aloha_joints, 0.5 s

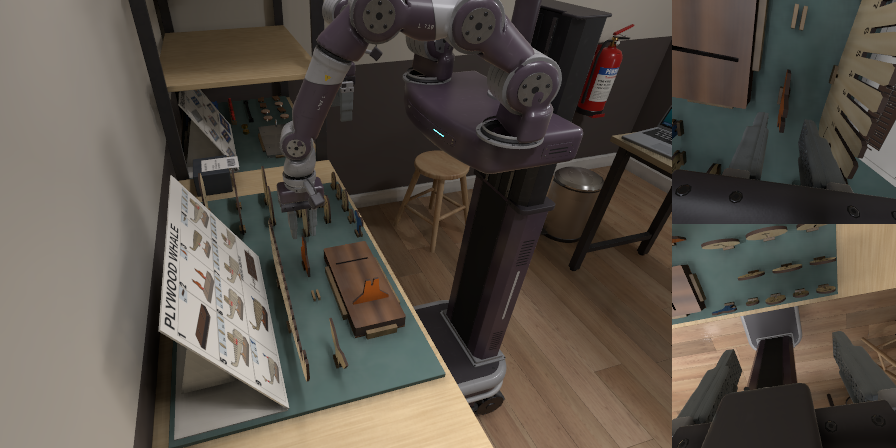R joints -11 3 18 129 0 30 11, 321 -140 312, 0 0 -100, 0 -100 0, 94. L joints -13 49 23 83 0 25 -77, 478 92 126, 0 0 -100, 100 0 0, 32. Torso joints 855. Base. Camera 609 852 708, -21 -78 -59, -96 27 -1
[-0.227, 0.850, 0.401, 1.451, 0.001, 0.439, -1.347, 0.34, -0.186, 0.056, 0.309, 2.251, 0.000, 0.526, 0.186, 1.00, 0.855, 0.000, 0.000, 0.000]

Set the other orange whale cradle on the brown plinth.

[-0.224, 0.941, 0.419, 1.395, 0.002, 0.380, -1.350, 0.24, -0.186, 0.056, 0.309, 2.252, 0.000, 0.525, 0.186, 1.00, 0.855, 0.000, 0.000, 0.000]
